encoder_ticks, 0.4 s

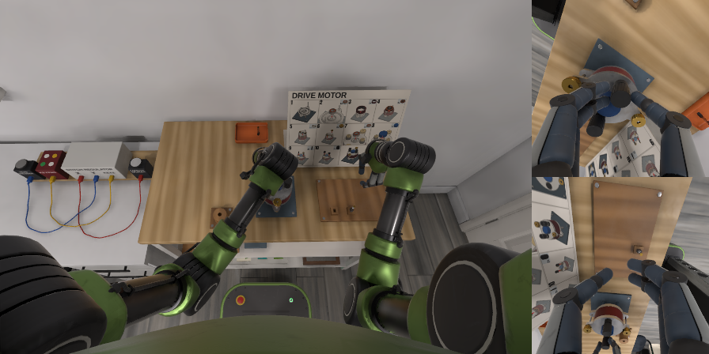R joints 18 -2 121 19 -83 153, 477 -314 1041, 0 0 -100, -98 -22 0, 20, tips 0 -19 145, 12 18 146, -12 18 147. L joints -36 8 100 -36 -89 -120, 487 0 992, 0 -1 -100, 87 49 0, 28, tips 0 23 145, 12 -23 147, -12 -22 146. Torso joints 769. Base. Head 0 62. Camera 98 -1 1755, 47 0 -88, 0 -100 0
2254,2027,3420,2266,1100,3792,20,0,-19,145,12,18,146,-12,18,147,1634,2139,3188,1644,1034,686,28,0,23,145,12,-23,147,-12,-22,146,769,0,0,2048,2048,2754

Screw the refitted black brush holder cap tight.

2254,2026,3420,2266,1100,3792,20,0,-19,145,12,17,146,-12,19,147,1624,2183,3132,1583,892,881,28,0,22,145,12,-23,147,-12,-22,146,769,0,0,2048,2048,2754
